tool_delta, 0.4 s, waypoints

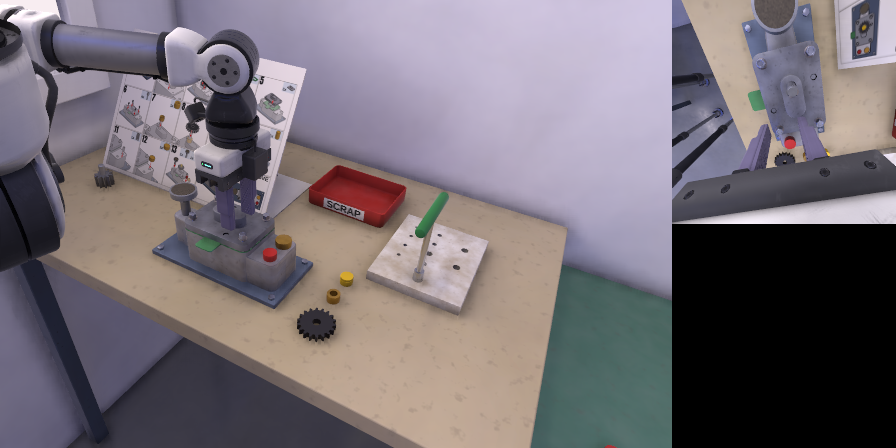R -119 395 567, 0 100 0, 46 0 89, 38. Base. Camera 517, 4 58 81, 100 -7 0

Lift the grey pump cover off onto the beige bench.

R531520506500499501508 B500500500
